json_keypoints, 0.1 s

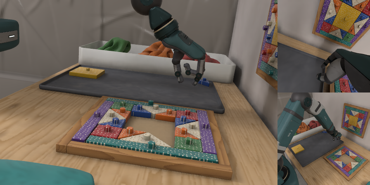R 659 89 865, 8 29 -95, 96 -28 -1, 11, tips 15 28 124, 15 65 126, 6 43 74. Base. Camera 586 -661 1033, -7 96 -28, 99 10 9
{"arm": {"points": [649.9, 54.1, 980.0, 644.3, 93.1, 865.5, 674.2, 84.5, 865.4], "thumb": [15.0, 28.2, 124.4], "index": [15.3, 65.3, 125.9], "middle": [6.2, 43.4, 73.8]}, "base": [0.0, 0.0, 0.000]}

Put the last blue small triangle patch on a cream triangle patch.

{"arm": {"points": [685.2, 116.0, 980.0, 676.6, 153.6, 865.3, 707.4, 147.8, 865.4], "thumb": [15.2, 28.0, 124.4], "index": [15.1, 65.1, 125.8], "middle": [6.6, 43.6, 73.3]}, "base": [0.2, 0.0, 0.000]}
